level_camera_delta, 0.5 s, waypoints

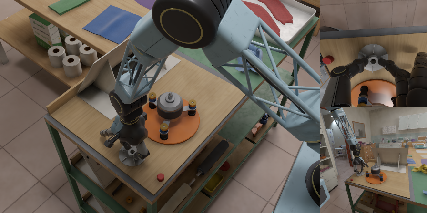R -97 1064 700, -2 100 3, -69 -3 72, 26, tips 0 -27 176, 30 118 163, 0 22 178, -30 119 162. Camera 1102, 0 77 64, 100 0 0

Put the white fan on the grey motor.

R501447500500501500486t500509497i500489508m500485495r500485510
